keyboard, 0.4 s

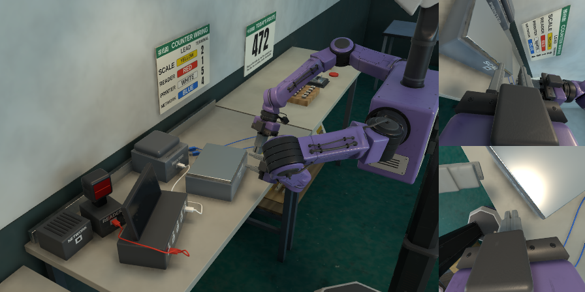R 156 858 1382, -28 92 -28, -68 2 73, 3. L 124 843 1285, -64 17 75, 28 -85 44, 32. Base. Camera 992, 1 52 85, 100 -1 0

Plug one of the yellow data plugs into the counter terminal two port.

R> a12 f4 s5 k11 e10 x3 L> d28 f16 w29
